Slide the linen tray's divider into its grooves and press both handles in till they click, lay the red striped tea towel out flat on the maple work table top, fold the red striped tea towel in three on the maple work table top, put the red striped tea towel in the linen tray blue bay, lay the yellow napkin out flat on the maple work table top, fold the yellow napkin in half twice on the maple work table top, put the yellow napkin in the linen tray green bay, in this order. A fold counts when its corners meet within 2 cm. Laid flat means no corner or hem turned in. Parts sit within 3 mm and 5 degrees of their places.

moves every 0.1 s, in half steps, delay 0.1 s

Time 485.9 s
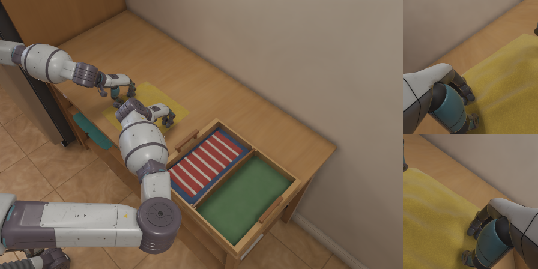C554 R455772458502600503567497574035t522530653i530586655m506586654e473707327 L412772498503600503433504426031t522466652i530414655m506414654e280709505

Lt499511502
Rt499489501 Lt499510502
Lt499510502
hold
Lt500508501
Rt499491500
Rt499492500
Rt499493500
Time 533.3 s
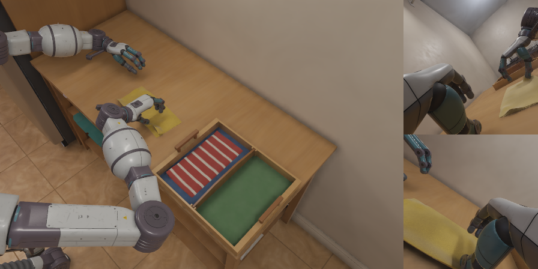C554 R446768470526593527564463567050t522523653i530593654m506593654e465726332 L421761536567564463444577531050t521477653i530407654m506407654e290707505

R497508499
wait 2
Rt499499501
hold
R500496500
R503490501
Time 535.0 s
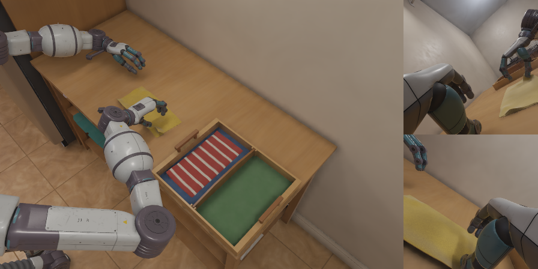C554 R449767466526593527564463567050t521523653i530593654m506593654e467724328 L421761536567564463444577531050t521477653i530407654m506407654e290707505

R499510498
R499504498
hold
Rt500499500
hold
hold
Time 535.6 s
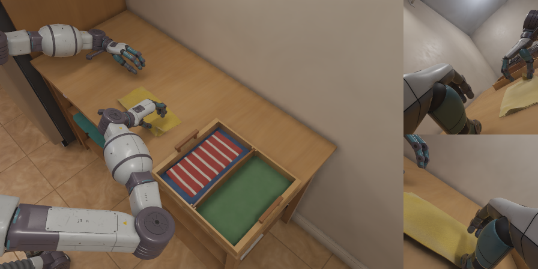C554 R448769466526593527564463567049t521524653i530593654m506593654e466725328 L421761536567564463444577531050t521477653i530407654m506407654e290707505

R501494502t500498500
R499484503
R499468503e508482503
R501458502501498504500t500502500m500499500
R507460497504494509500
R513472490504490516500t501508499i500496500m500498500
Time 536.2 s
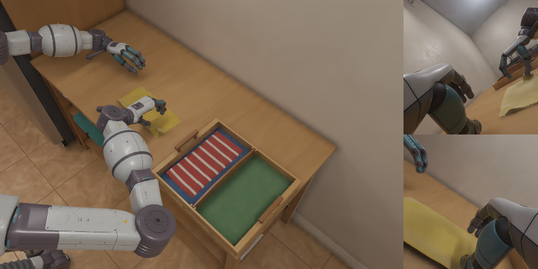C554 R448764467525593527564463567050t521522653i530593654m506593654e467723328 L421761536567564463444577531050t521477653i530407654m506407654e290707505

R522486485504486522500t500501500i500498500m500498500
R527494481507482527500t500505499i500498500
R528498478508480531500t500498500i500501500
R528498478508480531500e513464430
R528498478508480531500
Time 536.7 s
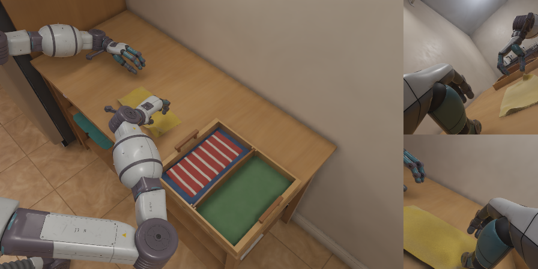C554 R452760463504594533562472574042t522528653i530590654m506591654e470717315 L421761536567564463444577531050t521477653i530407654m506407654e290707505

R528500478506480532500
R529500480507480534500
R529500482509480533500
R529502482508480531500
R527502483508482531500
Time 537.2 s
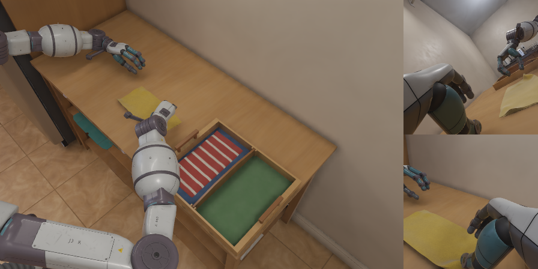C554 R457760458473589536554483582045t522526653i530591654m506591654e472708302 L421761536567564463444577531050t521477653i530407654m506407654e290707505

R525502486507484529500
R522508489506486526500
R516516496506488519500e499502503
R507524501
R502524506502498506500
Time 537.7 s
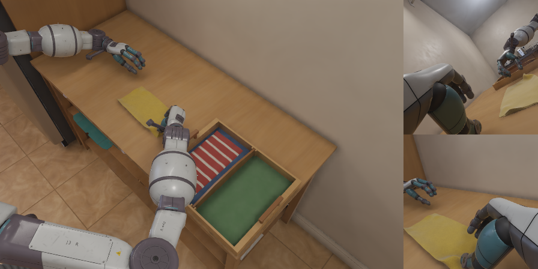C554 R461761455449579536546489588045t522526653i530591654m506591654e473704299 L421761536567564463444577531050t521477653i530407654m506407654e290707505

R498520505
R500510504
hold
hold
hold
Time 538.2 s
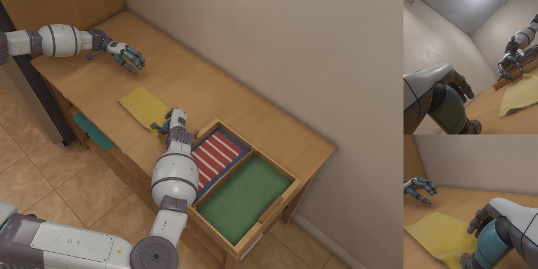C554 R461765456447577536545489589045t522526653i530591654m506591654e472707301 L421761536567564463444577531050t521477653i530407654m506407654e290707505

R500500500499496496500t500497500i500502500m500502500
R500500500496490495500
R501500502494486491500m500502500
R501500504494482490500
R501500504493480488500
R501500502493480488500
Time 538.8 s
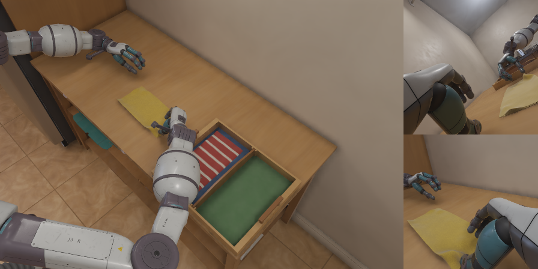C554 R462765456449581528535490593050t522523653i530593654m506593654e473707305 L421761536567564463444577531050t521477653i530407654m506407654e290707505

R501502502493482488500
R501506502493482488500
R497514503494484490500
R496520506496488491500
R494524507497490493500
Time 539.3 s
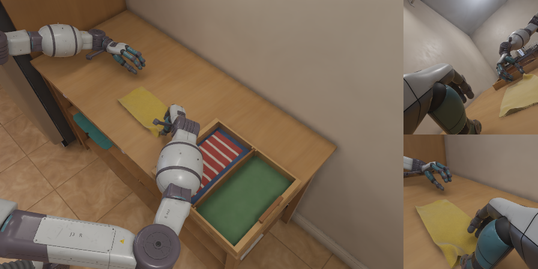C554 R462767456454587516520493598050t522523653i530593654m506593654e473707309 L421761536567564463444577531050t521477653i530407654m506407654e290707505

R496522506498494494500
R496516506500502500500e500502506
R498510505505510507500
R497504503506514510500
R498504501507518512500
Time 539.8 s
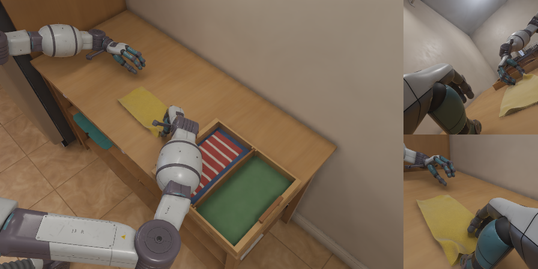C554 R461771458455588515519492598050t522523653i530593654m506593654e473708312 L421761536567564463444577531050t521477653i530407654m506407654e290707505

R498502501508518514500
R498502501508520514500m500501501
R494502502507520512500
R494502502506522510500
R494502502506522510500e500492485
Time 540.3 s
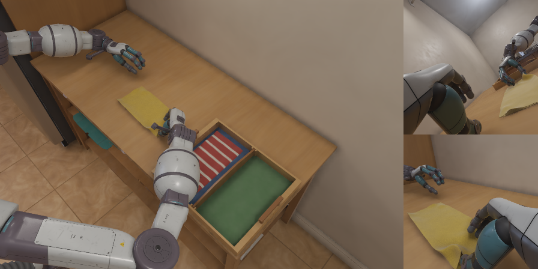C554 R460771459449581530537489592050t522523653i530593654m506593655e472710306 L421761536567564463444577531050t521477653i530407654m506407654e290707505

R496502501506522510500
R496502501506518509500
R496502500502512506500 L500502500
R497502499501506504500
hold
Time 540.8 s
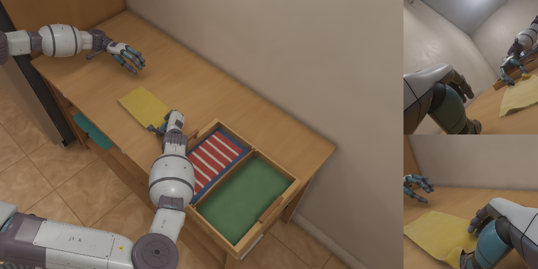C554 R459771459449576540550488586050t522523653i530593654m506593655e472709303 L421761536567564463444577531050t521477653i530407654m506407654e290707505

hold
R500502500498502501500t500498500i500502500m499502499
R497502499497504503500
R497502497t500496500i500503500m499504499
R497502497499504503500t500498500m499503500
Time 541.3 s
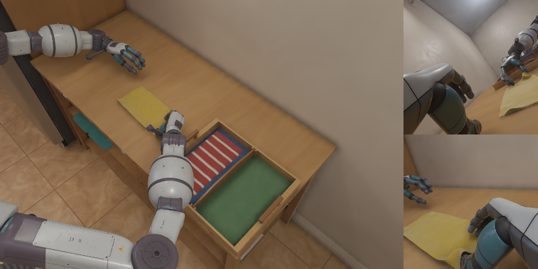C554 R458771459448575541553490584053t521522653i530595654m506596654e472709302 L421761536567564463444577531050t521477653i530407654m506407654e290707505

R499502496499504503500t500496500i500504500m500505500
R498502494499504503500t500498500i500502500m500504501
R498502494498504501500t500495500i500504500m500506501
R497502497498504501500t500498500i500501500m500503501
R495502498498504501500t500494501i500504501m499506501
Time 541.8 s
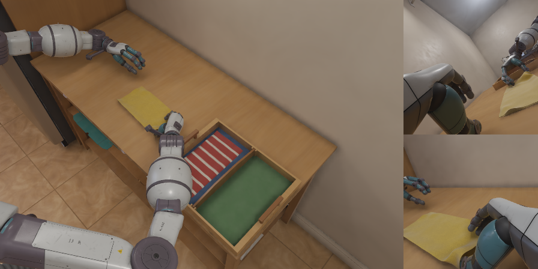C554 R458771458449575543556491583062t521518653i530599654m506601654e471710301 L421761536567564463444577531050t521477653i530407654m506407654e290707505

R497502497499504503500t500496501i500501501m499503501
R497504497t500492500i500504500m499507500
R497504497t501493500i499503500
R496504500498502501500t501492500
Rm500505501
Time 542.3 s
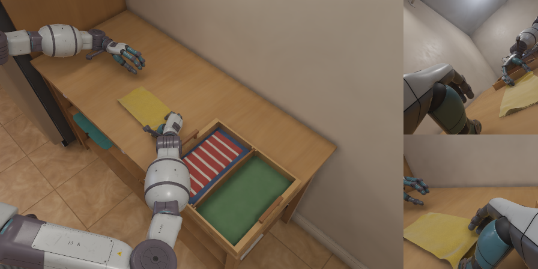C554 R457771457449574544557491581071t521513653i530603655m506605654e471711300 L421761536567564463444577531050t521477653i530407654m506407654e290707505

R498502501t501494500
Rm500503501
Rt500502500i500499500m499500500
Rt500509500i500496500m500497500
Rt500515499i500492499m500495499
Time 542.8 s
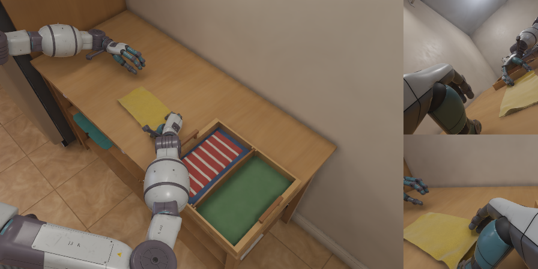C554 R457771457450575544558492581076t522509654i529604655m506607655e471711300 L421761536567564463444577531050t521477653i530407654m506407654e290707505

Rt500515499i500491499m500493499
Ri500493499m500492499
Rt500506500i500495500m499492500
Rt500502500
Rt500499500m499495500
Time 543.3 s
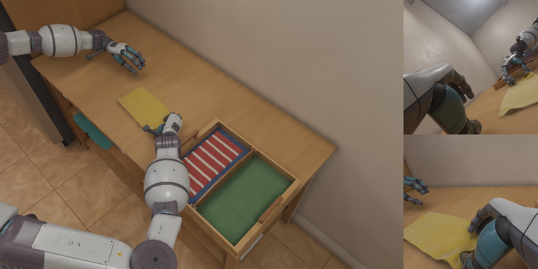C554 R457771457450575544558492581049t522526653i529593654m506599654e471711300 L421761536567564463444577531050t521477653i530407654m506407654e290707505

Rt500499500m500495500
Rt500498500
R500504500499500503500
hold
R498504501497500503500t500499500
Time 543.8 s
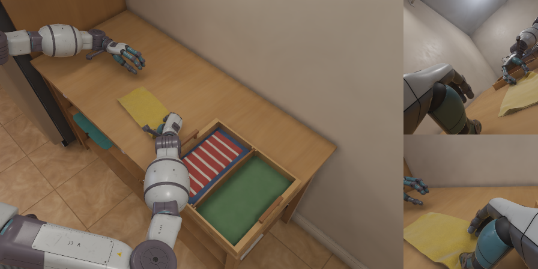C554 R457771457450574544558492581048t522525653i529592654m506595654e471711300 L421761536567564463444577531050t521477653i530407654m506407654e290707505

hold
R497504499t500497501i500502501m499500501
R497504497t500498501i500501501
R495506498499502503500t500495500i501504500m499502500
R495506498499504503500t500499500i501502500
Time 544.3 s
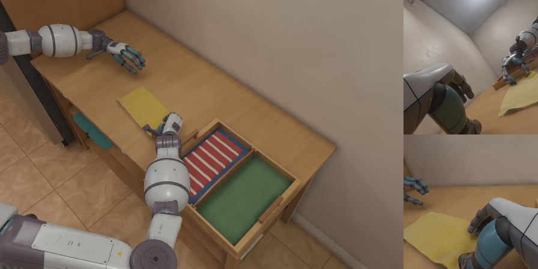C554 R457771457449574543558493581052t522522653i529594655m506596654e471711300 L421761536567564463444577531050t521477653i530407654m506407654e290707505

R495506498t500497499i500503499m499501500
R495506498498502501500t500499500i500501500
R495506498499502503500t500496500i500503500m499502501
R495506498499502503500t500493500i500506500m499506501
Rt500490500i500509500m499510501
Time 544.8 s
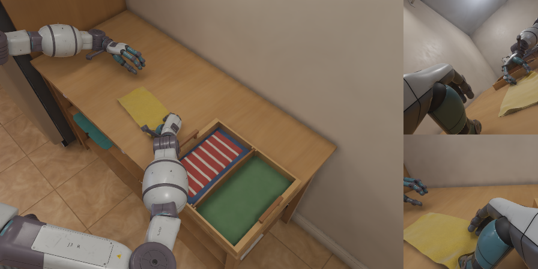C554 R456771457449574545560493579060t521518653i530598655m506599654e470712298 L421761536567564463444577531050t521477653i530407654m506407654e290707505

Rt500489500i500511500m499515500
R498504501t500490500i500510500m499517500
Rm499515500
R500504500t500494500m499511500
Rt500495500
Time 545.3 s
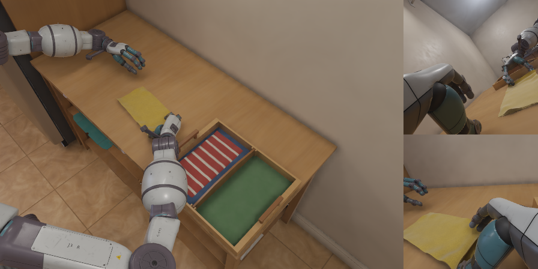C554 R455771456449574545561493579085t521507653i530611655m506615654e470713298 L421761536567564463444577531050t521477653i530407654m506407654e290707505

Rt500495500m499503500
R500502500498502501500m499501501
Rt501500500i500499500m500502501
R500504500498500501500t500507500i500496500m500498500
Rt501513500i500492500m500495500
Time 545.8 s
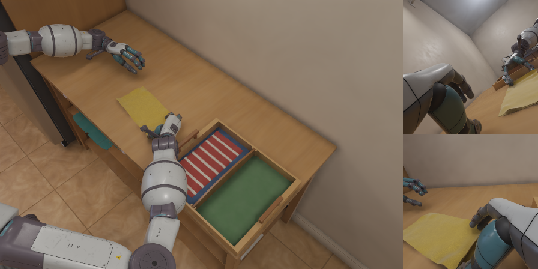C554 R455771456450574545561494579091t521504653i530612655m506618654e470713298 L421761536567564463444577531050t521477653i530407654m506407654e290707505

Rt500515500i500491500m500494500
Ri500493500m499492500
R498502501i500495500m499492500
Rt500501500m499492500
Ri500498500m499493500
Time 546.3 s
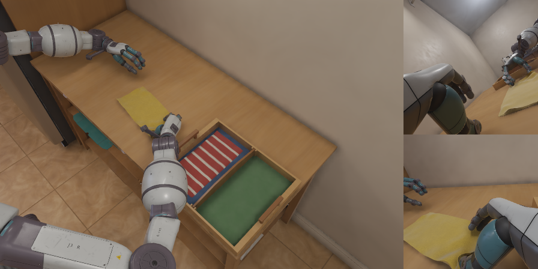C554 R456771456450574545561494579066t522520653i530601655m507612654e470713298 L421761536567564463444577531050t521477653i530407654m506407654e290707505

Ri500498500
Rt500499500
Rm499496501
R500504500498498501500t500499500
R500504500497494499500e507482508
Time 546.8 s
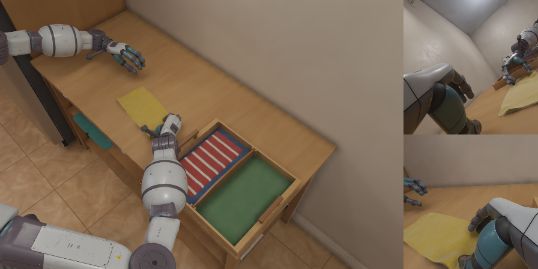C554 R456771457450574545561494579064t522519654i530599655m506608654e470713298 L421761536567564463444577531050t521477653i530407654m506407654e290707505

R502504499495490498500t500499500
R506502498492484497500
R508502499492480497500
R508500499491478495500
R508498499491478493500
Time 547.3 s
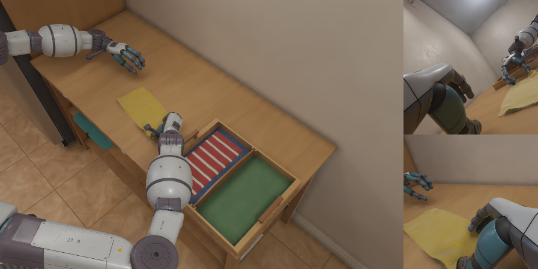C554 R457771456447577536551494586064t522518654i530599655m506607655e472707301 L421761536567564463444577531050t521477653i530407654m506407654e290707505

R507496497490480491500
R507494497489480489500t500496500i500503500m500495500
R507494497488482487500t500493500i500507500m500499500
R506486500490484487500t500490500i500510500m500503499
R502476499493488483500t500489500i500511500m500509500e507472512
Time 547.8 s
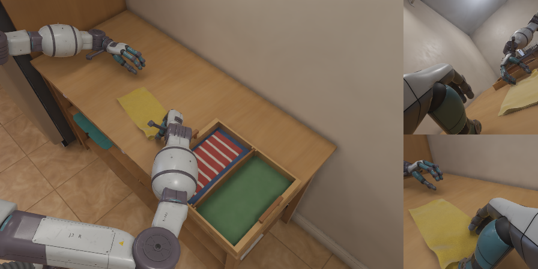C554 R459770454450584521535498594069t522514654i530603655m506604655e474705306 L421761536567564463444577531050t521477653i530407654m506407654e290707505

R496462500497492482500i500507500m500507500
R493450499500496478500
R490454496502502478500t500505500i500495500m500495500
R486466497502510478500t500509500i500491500m500490500
R483482500503516480500t500511500i500489500m500488500
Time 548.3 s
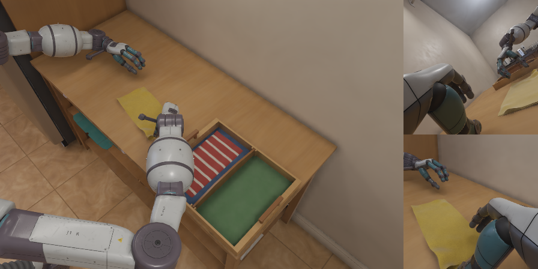C554 R458761454465592518532493595082t522507654i530609655m506609655e475698306 L421761536567564463444577531050t521477653i530407654m506407654e290707505

R480492504503518480500t500510500i500489500m500489500
R480496504503520480500t500509500i500490500m500495500
R480496504503520480500t500508500i500495500m500494500
R480496504503522480500t500502500i500496500e498518512
R480496504503522480500t500502500
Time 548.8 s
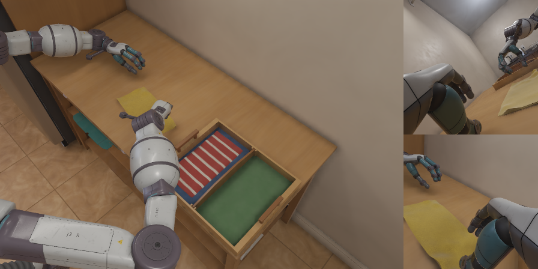C554 R454759455487596525547484587053t522522654i530595655m506595655e475700306 L421761536567564463444577531050t521477653i530407654m506407654e290707505

R478496504503522480500t500503499i500496499m500498499
R478496504503520480500t500500499i500499500
R478498504503520480500t500501500
R478500504503522480500m500501500
R478498504503522480500i500501500
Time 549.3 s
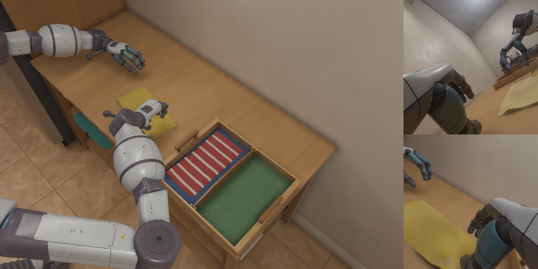C554 R450757456506596528557474578050t522522653i530593655m506593654e474705310 L421761536567564463444577531050t521477653i530407654m506407654e290707505

R478500504500520478500
R483500505499518481500e494518550
R484500504500514485500
R490500502500510489500
hold
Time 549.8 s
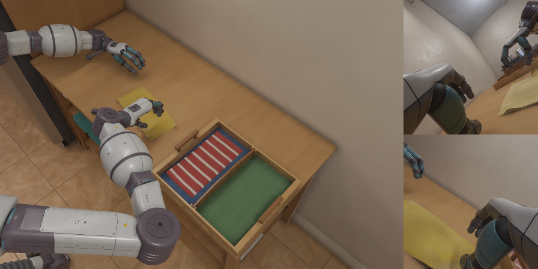C554 R446757457524593528564463568050t522523653i530593655m506593654e472711321 L421761536567564463444577531050t521477653i530407654m506407654e290707505

hold
hold
hold
R506508498
R512518493
R516528487
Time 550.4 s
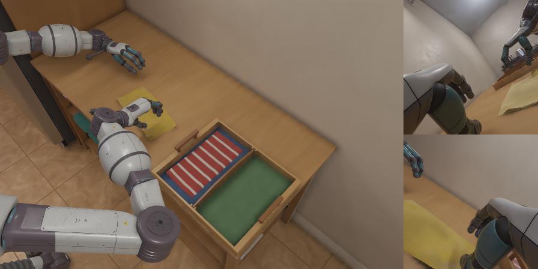C554 R447758457526593527564463567050t522523653i530593655m506593654e472712322 L421761536567564463444577531050t521477653i530407654m506407654e290707505

R515532483
R509528486e500504483
R503524490
R498520494
R496520495
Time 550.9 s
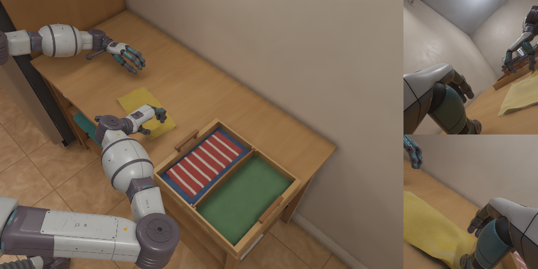C554 R449764454526593527564463567050t522523653i530593655m506593654e471714318 L421761536567564463444577531050t521477653i530407654m506407654e290707505

R495520493
R495518493
R496514495
R497510497
hold
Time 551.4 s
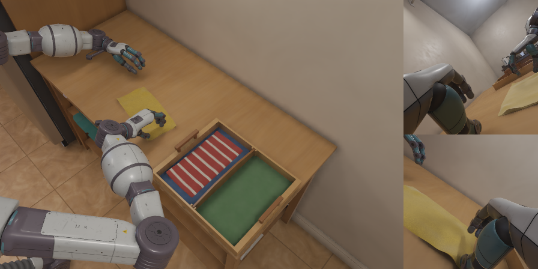C554 R448769452526593527564463567050t522523653i530593655m506593654e471716317 L421761536567564463444577531050t521477653i530407654m506407654e290707505

hold
R500502500t500499500
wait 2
R501494502 L503502490503502503500t500495500i500502500m500504500
R501486502t500498500 L504502477504506505500t500494500i500504500m500505500
R501476504503500501500e506486504 L508502456508514510500m500505500
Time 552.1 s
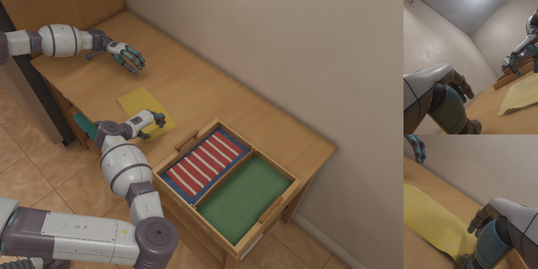C554 R448769452526593527564463567050t522524653i530593655m506593654e471716317 L421761535567565463443576532049t521477653i530407654m506407654e290707505

R503470507503502503500 L510504440512518513500t500496500i500504500m500505500
R509474516507502508500t500501500 L516506431513520516500t500496500i500503500m500505500
R512486525512504513500t500501500 L515508429514522518500t500496500i500504500m500505500
R515500533517504517500 L516510427516524517500t500496500m500505500
R513508538521506520500 L515514425516524517500t500496500i500503501m500505500
